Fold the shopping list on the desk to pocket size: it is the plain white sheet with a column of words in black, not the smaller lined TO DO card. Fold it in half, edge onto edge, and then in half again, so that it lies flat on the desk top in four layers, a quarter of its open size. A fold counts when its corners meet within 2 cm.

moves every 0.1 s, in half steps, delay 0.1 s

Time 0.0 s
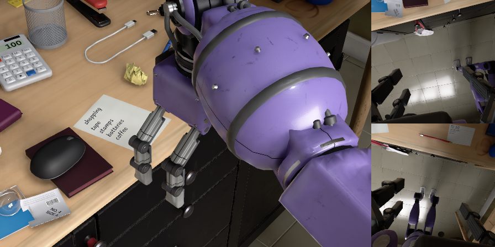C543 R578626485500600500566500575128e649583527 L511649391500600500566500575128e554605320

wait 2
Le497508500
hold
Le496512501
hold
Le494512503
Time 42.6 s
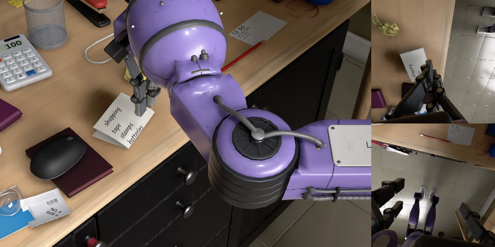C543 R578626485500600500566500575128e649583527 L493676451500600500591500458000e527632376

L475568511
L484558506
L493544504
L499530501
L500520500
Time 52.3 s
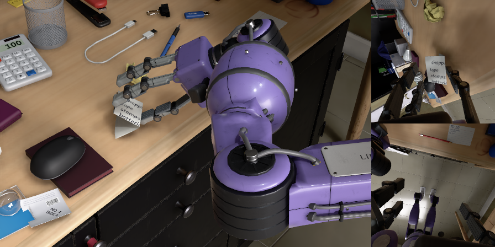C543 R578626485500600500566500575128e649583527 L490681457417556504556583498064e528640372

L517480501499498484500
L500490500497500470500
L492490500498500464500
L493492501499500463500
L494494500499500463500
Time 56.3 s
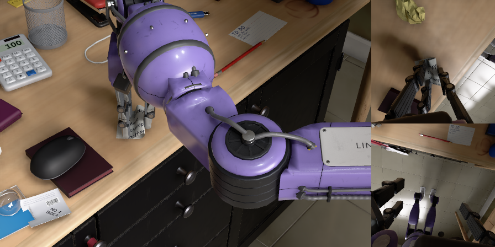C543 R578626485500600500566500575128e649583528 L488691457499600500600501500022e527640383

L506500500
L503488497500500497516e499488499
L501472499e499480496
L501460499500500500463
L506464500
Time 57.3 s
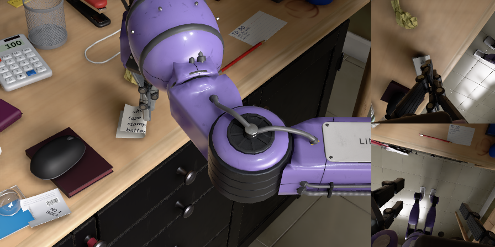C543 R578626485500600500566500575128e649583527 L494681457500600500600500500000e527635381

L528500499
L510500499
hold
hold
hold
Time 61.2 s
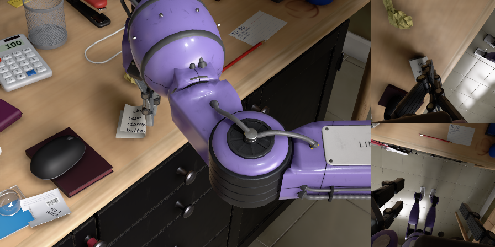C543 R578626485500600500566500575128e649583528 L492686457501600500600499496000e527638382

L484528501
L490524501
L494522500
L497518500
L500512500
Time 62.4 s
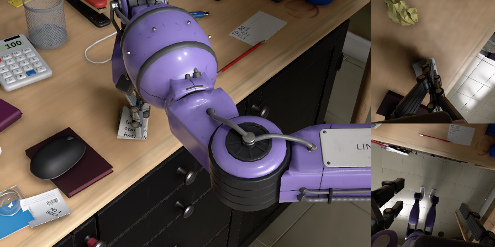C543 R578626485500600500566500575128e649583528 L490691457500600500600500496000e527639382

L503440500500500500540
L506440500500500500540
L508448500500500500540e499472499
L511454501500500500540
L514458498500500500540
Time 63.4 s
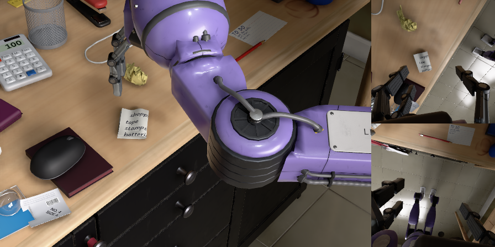C543 R578626485500600500566500575128e649583528 L496669457499600500600501496122e526629382

hold
hold
hold
hold
L500500500
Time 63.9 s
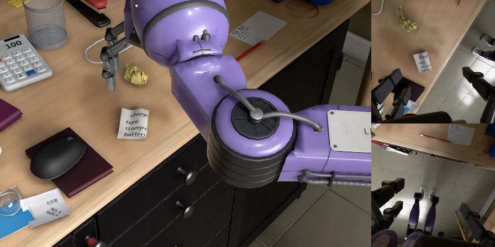C543 R578626485500600500566500575128e649583527 L495669457500600500600500496128e526629382

hold
hold
hold
hold
hold
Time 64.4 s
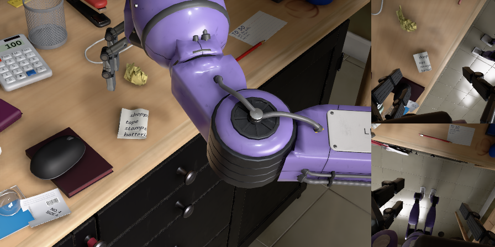C543 R578626485500600500566500575128e649583527 L495669457500600500600500496128e526629382

done
